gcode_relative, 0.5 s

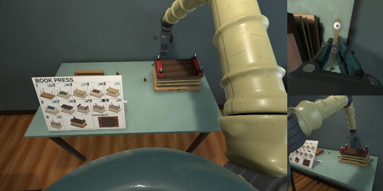R 934 -379 119, 0 0 -100, 91 -42 1, 22. Head -14 52. Camera 124 -20 722, 60 -15 -79, -25 -97 0

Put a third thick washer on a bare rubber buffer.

G91 G1 X-24.0 Y17.0 Z65.1 A0.3 B-0.2 C-18.9 S0.5
